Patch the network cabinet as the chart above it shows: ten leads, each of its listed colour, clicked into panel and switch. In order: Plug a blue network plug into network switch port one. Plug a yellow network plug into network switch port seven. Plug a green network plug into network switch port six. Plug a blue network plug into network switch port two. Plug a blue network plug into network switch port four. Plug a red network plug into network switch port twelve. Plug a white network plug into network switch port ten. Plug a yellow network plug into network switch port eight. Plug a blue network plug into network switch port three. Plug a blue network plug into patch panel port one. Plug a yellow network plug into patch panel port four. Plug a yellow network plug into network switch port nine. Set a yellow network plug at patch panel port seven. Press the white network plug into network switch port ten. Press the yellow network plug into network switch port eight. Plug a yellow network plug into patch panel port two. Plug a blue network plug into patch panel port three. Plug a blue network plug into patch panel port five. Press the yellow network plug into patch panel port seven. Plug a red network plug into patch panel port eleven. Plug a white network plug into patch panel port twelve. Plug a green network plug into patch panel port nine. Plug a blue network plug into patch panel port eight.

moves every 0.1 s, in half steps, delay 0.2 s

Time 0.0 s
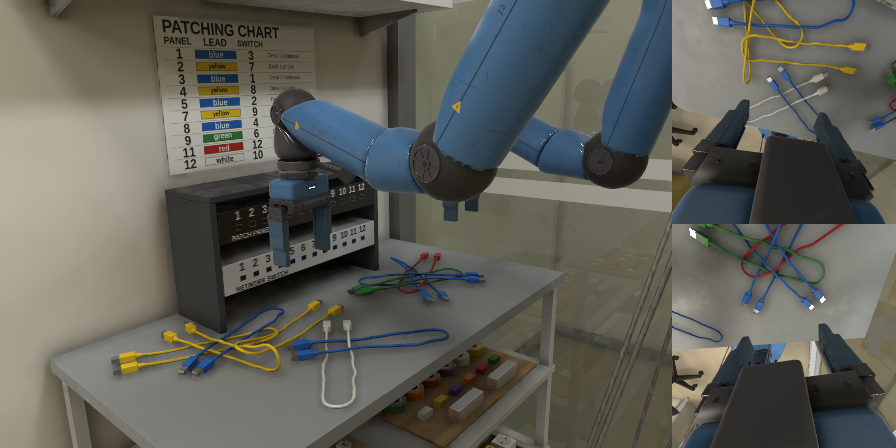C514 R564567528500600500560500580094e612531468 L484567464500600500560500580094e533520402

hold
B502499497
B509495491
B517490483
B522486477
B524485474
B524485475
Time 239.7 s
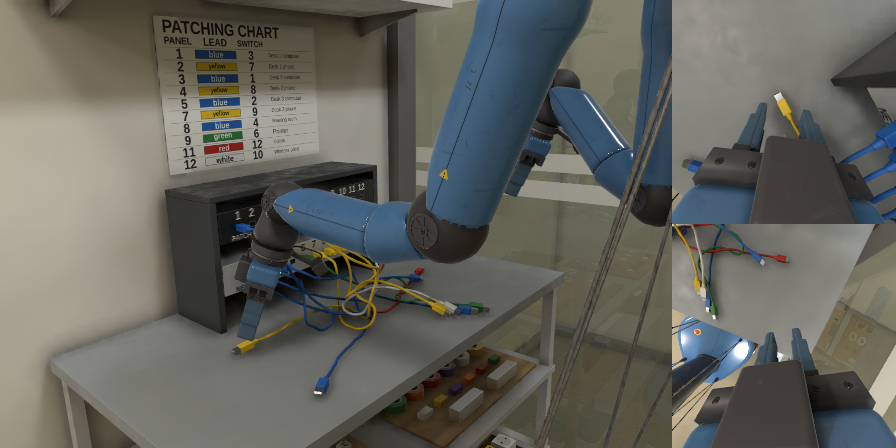C514 R592557539467592521515483597024e628546461 L457603466467594500500500600048e531540408

L494522501
L498514500
L498504500
hold
hold
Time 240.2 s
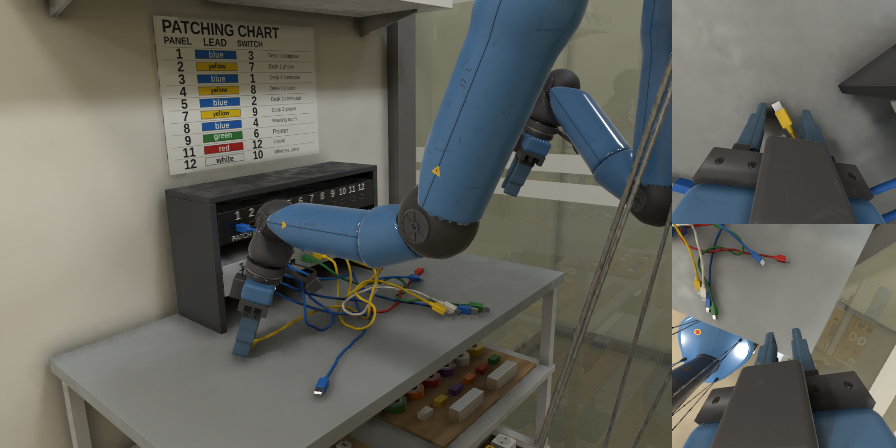C514 R592557539467592521515483597024e628546461 L455608466468595500500500600048e530539409

L502500500500500500460
L502500500500500500460
L500498500500500500460
hold
L500500498500500500460
L500500498500500500472
L500500500
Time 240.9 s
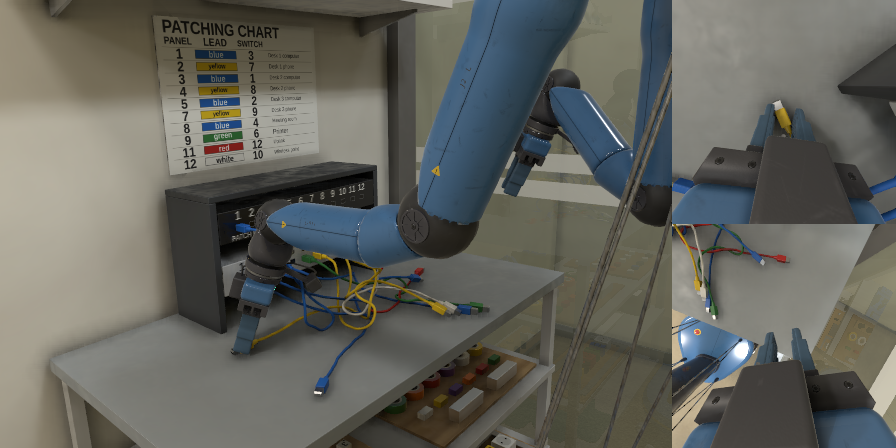C514 R592557539467592521515483597024e628546461 L455607466468595500500500600015e530539409

hold
hold
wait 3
L516496482
L534490462
L547486454500500502500
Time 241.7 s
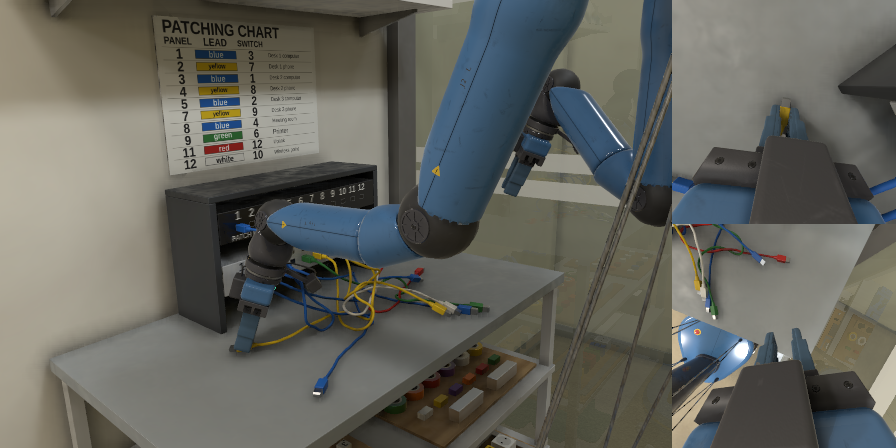C514 R592557539467592521515483597024e628546461 L458607463468595500500500600014e531540408

L555486451
L567488452498498504500
L577490453499496506500
L579492456499496506500
L580488460499498506500
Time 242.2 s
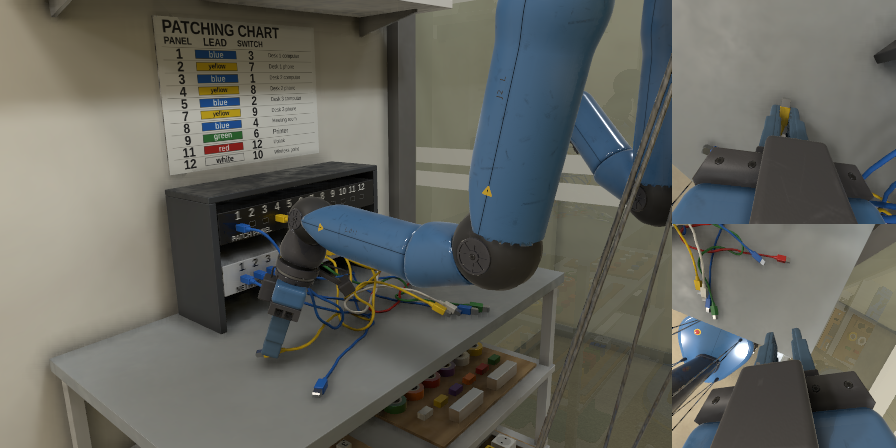C514 R592557539467592521515483597024e628546461 L474604451464593500498500600014e548545392

L582470478501502506500
L585452502500508504500
L578438529498516504500
L566430548498522504500
L557426560500524502500
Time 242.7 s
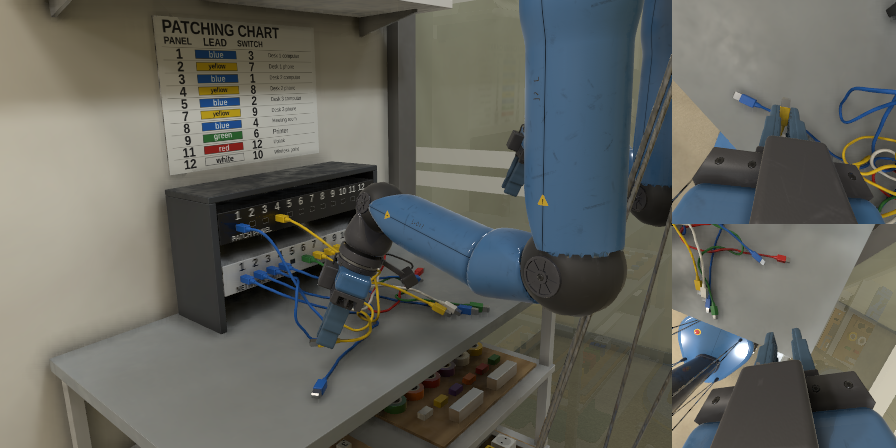C514 R592557539467592521515483597024e628546461 L496593448459591502504500600014e558545377

L552424566500526502500
L543424575500528502500
L534426585500530500500
L521432592500532500500
L510440598502532500500
